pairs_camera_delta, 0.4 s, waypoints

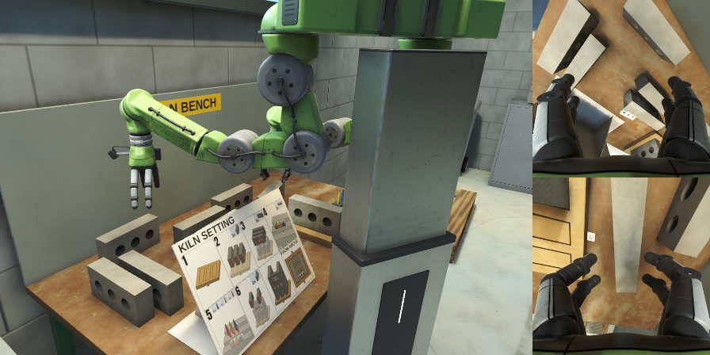R 38 -1 1502, -2 94 35, -94 -14 32, 65, tips 18 -41 146, 18 40 146, -18 40 146, -18 -41 146. L -349 47 1041, -2 93 36, -13 -36 92, 126, tips 18 74 147, 18 -74 147, -18 -74 147, -18 74 147. Base. Camera 681, 3 -94 -35

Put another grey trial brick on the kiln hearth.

R: position x=-14 y=-3 z=-4 rotation rx=-0.2 ry=+0.8 rz=+0.7 grip=+1 thumb thumb_x=+0 thumb_y=+0 thumb_z=+0 index index_x=+0 index_y=+0 index_z=+0 middle middle_x=+0 middle_y=+0 middle_z=+0 ring ring_x=+0 ring_y=+0 ring_z=+0 | L: position x=+0 y=+0 z=+0 | base forward=+0 left=+0 turn_left=+0.0
